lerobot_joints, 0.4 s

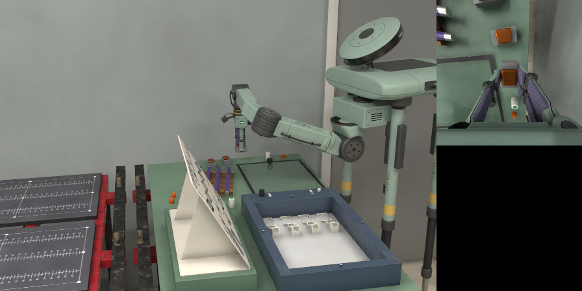R joints 2 110 82 101 68 94 -86, 492 -403 894, 0 0 -100, -34 -94 0, 30. Torso joints 555. Base. Camera 1518 1678 1675, -38 -87 -32, -91 41 -2
{"j1.pos": 2.4, "j2.pos": 110.3, "j3.pos": 81.5, "j4.pos": 101.5, "j5.pos": 68.2, "j6.pos": 93.7, "j7.pos": -86.2, "grip.pos": 25, "t1.pos": 554.7, "forward.pos": 0.0, "left.pos": 0.0, "turn_left.pos": 0.0}

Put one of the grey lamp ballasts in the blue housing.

{"j1.pos": 1.3, "j2.pos": 111.1, "j3.pos": 80.1, "j4.pos": 101.8, "j5.pos": 67.1, "j6.pos": 94.7, "j7.pos": -85.2, "grip.pos": 0, "t1.pos": 554.8, "forward.pos": -0.1, "left.pos": 0.1, "turn_left.pos": 0.0}
